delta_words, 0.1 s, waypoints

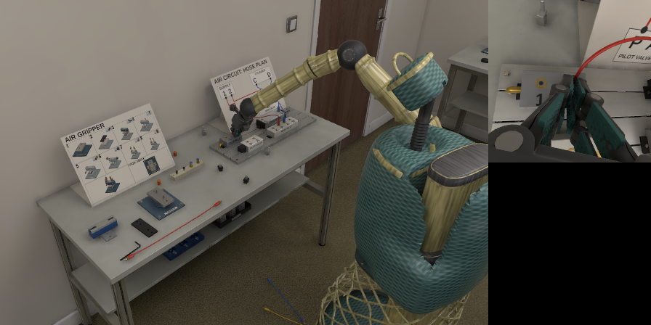R -37 1127 1879, -27 82 51, 87 -2 50, 4. Base. Camera 2029, 0 57 82, 100 0 0

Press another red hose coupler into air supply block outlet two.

R up 1 tipleft 1 close 4
